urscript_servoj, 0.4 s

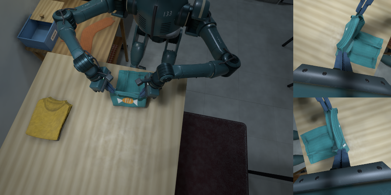R joints 97 37 -85 84 -72 78 -46, 534 -104 161, 7 42 -91, 99 5 9, 3. L joints 97 34 -84 97 -85 73 -8, 510 49 160, 22 -37 -90, -94 -33 -10, 3. Torso joints 260. Base. Camera 774 118 884, -33 -6 -94, -28 96 4
servoj([1.6936, 0.6411, -1.4871, 1.4736, -1.2542, 1.3688, -0.7988]) # right
rq_move(249) # right
servoj([1.6877, 0.5900, -1.4674, 1.6959, -1.4899, 1.2760, -0.1342]) # left
rq_move(247) # left
set_torso([0.260])
set_base([0.000, 0.000, 0.0000])

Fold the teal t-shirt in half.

servoj([1.6953, 0.6459, -1.4880, 1.4847, -1.2565, 1.3701, -0.7961]) # right
rq_move(251) # right
servoj([1.6893, 0.5909, -1.4695, 1.7076, -1.4990, 1.2742, -0.1249]) # left
rq_move(255) # left
set_base([0.000, 0.000, 0.0002])
